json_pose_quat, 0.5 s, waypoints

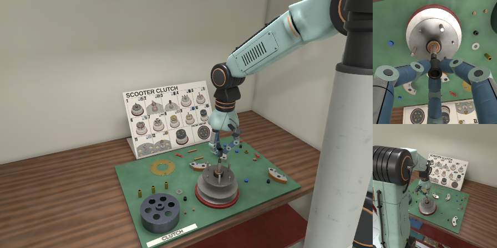R 375 85 202, 0 1 -100, 64 77 1, 14, tips 0 -15 146, 13 8 147, -13 7 147. Base. Camera -172 471 654, 79 -38 -48, -42 -91 1
{"arm": {"position": [0.375, 0.085, 0.202], "rotation": [0.001, 0.338, 0.941, 0.003], "gripper": 0.014, "thumb": [0.000, -0.015, 0.146], "index": [0.013, 0.008, 0.147], "middle": [-0.013, 0.007, 0.147]}, "base": [0.000, 0.000, 0.000]}

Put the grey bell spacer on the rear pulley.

{"arm": {"position": [0.375, 0.083, 0.196], "rotation": [-0.001, 0.338, 0.941, 0.001], "gripper": 0.000, "thumb": [0.000, -0.007, 0.142], "index": [0.001, 0.000, 0.140], "middle": [-0.002, 0.001, 0.141]}}
